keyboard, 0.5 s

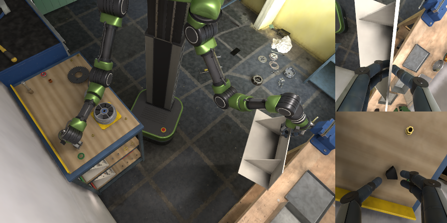R -458 1267 403, 0 100 0, 91 0 -41, 39, tips 0 -28 145, 12 27 146, -12 27 147. L 645 937 367, 21 97 -9, 89 -23 -39, 0, tips 0 6 145, 12 -8 146, -12 -8 146. Base. Camera 2176, 6 89 45, 100 -7 0

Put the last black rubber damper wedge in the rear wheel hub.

R> d1 f17 x1
